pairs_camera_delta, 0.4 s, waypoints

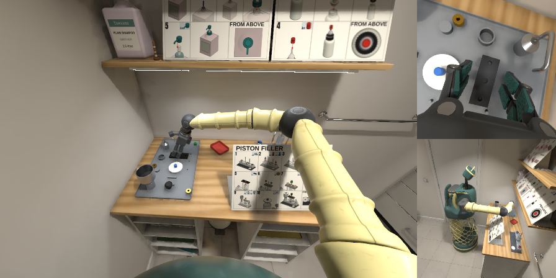R -194 73 872, -41 71 58, 8 -61 79, 68. Base. Camera 642, 0 -79 -61

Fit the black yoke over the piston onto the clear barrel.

position x=+5 y=+17 z=+15 | base forward=+0 left=+0 turn_left=+0.0
